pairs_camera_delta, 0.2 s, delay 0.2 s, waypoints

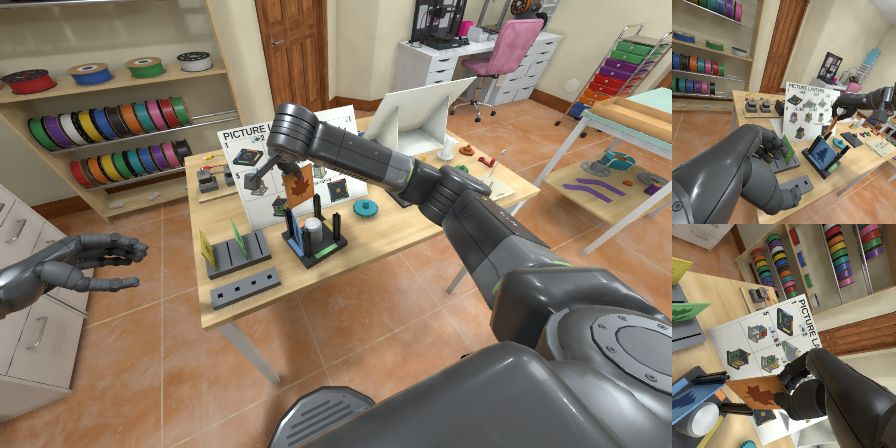R -96 -125 614, 28 35 89, -69 -57 44, 0, tips 16 41 124, 26 52 125, 6 53 125, -10 43 56, -22 42 51. L -338 68 414, 78 20 59, 30 71 -63, 50, tips 15 -14 124, 21 -79 126, 4 -79 125, -12 -80 122, -28 -82 109. Base. Head -23 48. Camera 1466, 0 -67 -75

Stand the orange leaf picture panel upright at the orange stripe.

R: position x=+0 y=+3 z=+4 thumb thumb_x=+5 thumb_y=+33 thumb_z=-18 index index_x=-7 index_y=-17 index_z=-8 middle middle_x=-1 middle_y=-16 middle_z=-9 ring ring_x=+0 ring_y=+0 ring_z=+0 little little_x=+1 little_y=-1 little_z=+1 | L: position x=+0 y=+0 z=+0 rotation rx=+0.0 ry=-0.2 rz=-0.3 grip=-1 thumb thumb_x=+0 thumb_y=+0 thumb_z=+0 index index_x=+0 index_y=+0 index_z=+0 middle middle_x=+0 middle_y=-1 middle_z=+0 little little_x=+0 little_y=-1 little_z=+0 | base forward=+0 left=-1 turn_left=+0.0
